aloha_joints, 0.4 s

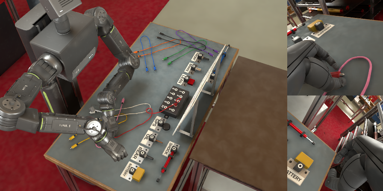R joints -36 119 17 122 60 -38 69, 491 -315 197, 0 0 -100, 100 0 0, 5, tips 15 26 91, 15 52 92, 5 37 62, -8 34 56, -18 32 50. L joints 31 9 -81 106 6 -64 71, 324 -176 18, -14 -37 -92, -90 44 -4, 10, tips 12 -23 105, 12 -56 106, 6 -36 62, -8 -34 55, -18 -33 50. Torso joints 701. Base. Camera 908 -805 1381, -31 54 -78, 88 46 -3
[0.534, 0.163, -1.413, 1.856, 0.111, -1.109, 1.247, 0.13, 0.012, -0.023, 0.105, 0.012, -0.056, 0.106, 0.006, -0.036, 0.062, -0.008, -0.034, 0.055, -0.018, -0.033, 0.050, -0.621, 2.069, 0.305, 2.121, 1.043, -0.670, 1.210, 0.07, 0.015, 0.026, 0.091, 0.015, 0.052, 0.092, 0.005, 0.037, 0.062, -0.008, 0.034, 0.056, -0.018, 0.032, 0.050, 0.701, 0.000, 0.000, 0.000]

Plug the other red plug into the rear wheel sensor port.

[0.523, 0.195, -1.389, 1.873, 0.147, -1.064, 1.256, 0.12, 0.012, -0.023, 0.105, 0.012, -0.055, 0.106, 0.006, -0.037, 0.062, -0.008, -0.034, 0.055, -0.018, -0.033, 0.050, -0.622, 2.069, 0.305, 2.121, 1.043, -0.671, 1.211, 0.06, 0.015, 0.026, 0.091, 0.015, 0.053, 0.091, 0.005, 0.037, 0.062, -0.009, 0.034, 0.055, -0.018, 0.032, 0.050, 0.701, 0.000, 0.000, 0.000]
